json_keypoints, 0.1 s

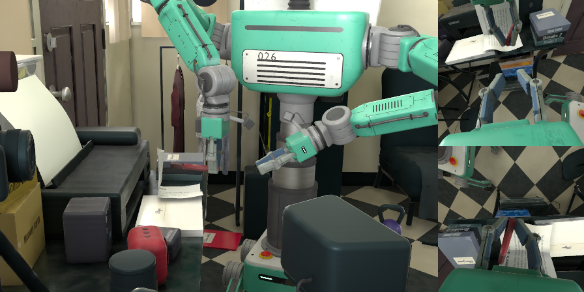R 455 -96 65, 0 0 -100, 99 12 0, 15. L 409 13 68, 37 -79 -48, -91 -42 0, 25. Base. Camera 1576 359 448, -90 -36 -26, -37 93 1
{"right": {"points": [455.5, -95.1, 185.1, 438.0, -97.7, 65.1, 472.6, -93.6, 65.1]}, "left": {"points": [364.8, 108.5, 126.3, 388.8, 3.7, 68.3, 429.7, 22.7, 68.5]}, "base": [0.0, 0.0, 0.000]}

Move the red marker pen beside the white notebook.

{"right": {"points": [501.1, -74.5, 186.6, 491.2, -76.1, 66.6, 511.1, -73.7, 66.6]}, "left": {"points": [365.2, 108.5, 126.3, 389.2, 3.8, 68.2, 430.0, 22.7, 68.4]}, "base": [-0.1, -0.1, 0.000]}
